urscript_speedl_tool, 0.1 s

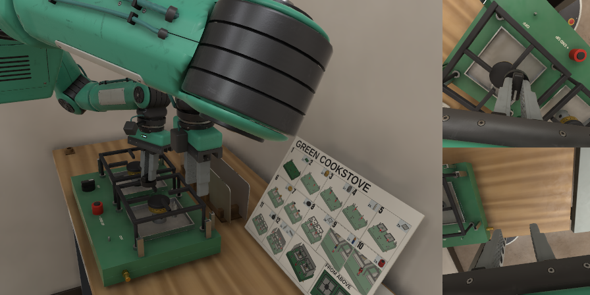R -36 396 685, 0 100 0, 48 0 -88, 40. L -171 517 935, -8 99 -12, -84 0 55, 13. Base. Camera 717, 1 42 91, 100 -3 0

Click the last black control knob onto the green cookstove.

speedl(in_tool([0.000, 0.000, 0.000, 0.00, 0.00, 0.00]), a=5) # right
rq_move(163) # right
speedl(in_tool([0.142, 0.008, 0.028, -0.09, -0.02, 0.62]), a=5) # left
rq_move(255) # left
set_base([0.000, 0.000, 0.00])
